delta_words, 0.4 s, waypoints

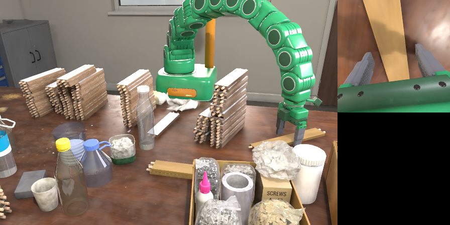R 421 550 930, 0 100 0, 35 0 -94, 80. Camera 569, -1 43 90, 100 3 0

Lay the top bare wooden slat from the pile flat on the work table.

R up 68 tipaway 0 open 14
